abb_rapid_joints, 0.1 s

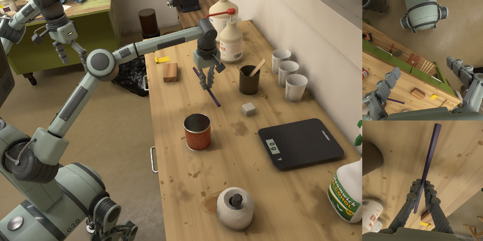R joints 120 1 122 44 57 91 89, 691 -402 932, 10 14 -99, -81 59 0, 11. L joints 122 9 -71 83 -58 114 -93, 404 -56 1082, 0 0 -100, 0 100 0, 116. Torso joints 230. Camera -21 -898 1591, 53 49 -69, 59 -80 -12
T_ROB_R: MoveAbsJ [119.6,1.3,122.1,44.4,56.9,91.3,88.6], vmax, fine, tool0;
T_ROB_R: g_MoveTo 10.5;
T_ROB_L: MoveAbsJ [122.1,8.7,-71.3,83.3,-58.2,114.0,-93.0], vmax, fine, tool0;
T_ROB_L: g_MoveTo 116.0;
Set_torso [230.1];

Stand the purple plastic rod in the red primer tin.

T_ROB_R: MoveAbsJ [120.7,4.0,120.9,36.8,56.6,96.7,92.2], vmax, fine, tool0;
T_ROB_R: g_MoveTo 0.0;
